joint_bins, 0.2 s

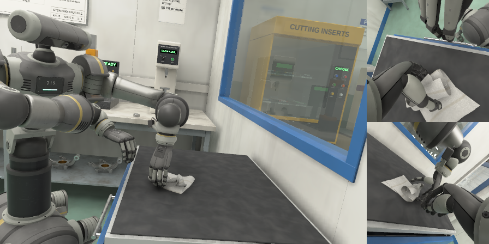R joints 104 7 -104 125 -161 93 -78, 501 137 77, 35 13 -93, 87 32 37, 0, tips 12 44 103, 21 42 103, 3 40 104, -10 42 102, -23 44 92. L joints 94 48 -79 101 81 -87 -25, 587 206 40, -12 53 -84, -20 82 54, 66, tips 12 0 104, 17 -78 105, 4 -79 105, -11 -79 102, -23 -78 90. Torso joints 192. Camera 1139 -380 383, -63 75 -20, 75 65 12

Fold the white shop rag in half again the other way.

128 129 128 128 128 128 128 1 128 128 128 128 128 128 128 128 128 128 128 128 128 128 128 130 129 129 129 130 124 128 209 128 128 128 128 128 128 128 128 128 128 128 128 128 128 128 128
